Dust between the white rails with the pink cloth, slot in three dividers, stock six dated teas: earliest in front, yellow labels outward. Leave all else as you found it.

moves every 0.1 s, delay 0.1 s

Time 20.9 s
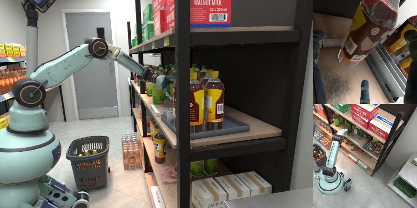C513 R534544539584531455452500412142t500418646i571541647m429541647e424486516

R515500490
R521501486
R525501486
R525500486
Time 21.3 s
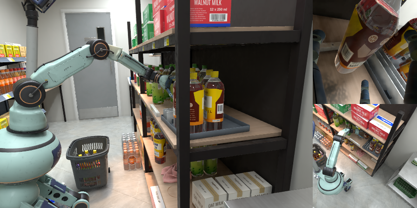C513 R541544535584531455452500412142t500418646i571541647m429541647e427488515

R522500488
R519499490
R512500494
R506500496
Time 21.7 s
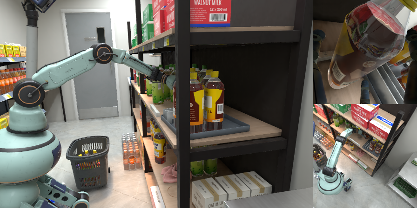C513 R550544530584531455452500412142t500418646i571541647m429541647e431493512

R502500499
hold
hold
Rt500503500i496498500m504498500
Rt500519506i481489506m519489506
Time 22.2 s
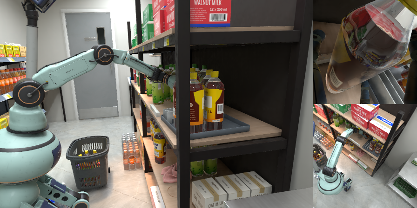C513 R552544529584531455453500412142t500418646i571541647m429541647e432494512

Rt500528507i481489505m519489505
Rt500528506i481489504m519489504
Rt500528503i481489502m519489502
Rt500528500i481489501m519488501
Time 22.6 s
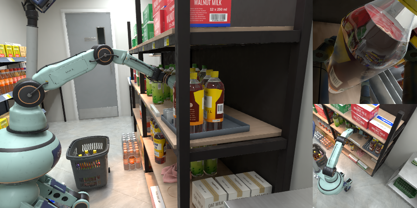C513 R552544529584531455453500412102t500445653i552530652m448532652e432494512

Rt500528499i481488500m517486500
Rt500529499i482486500m515482500
Rt500531497i485485500
R500501499t500532497i488486500m512482500
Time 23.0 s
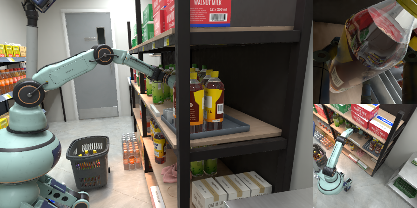C513 R552544529584531455453500412093t500447654i544530652m454532652e432494512

Rt500532497i490485500
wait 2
R500498499
R498494499
R490490497500499500500
R478484495500498500500
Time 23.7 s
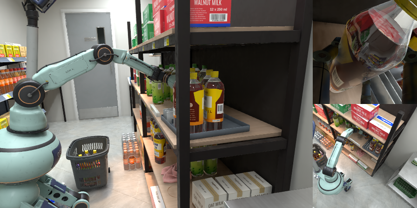C513 R552544529584531455453500412091t500448654i542530651m453532652e432493512

R462481492500496499500
R450480489500495499500
R442481487500495500500
R439482487501495501500
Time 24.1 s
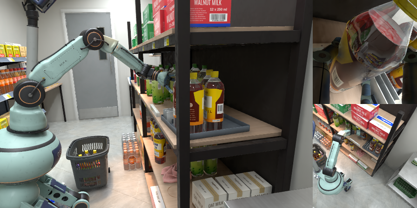C513 R534537525587530461459500409091t500448654i542530651m453532652e422475507

R439485487501495501500
R439487487500496500500
R438491487500496500500
R439495487500496500500
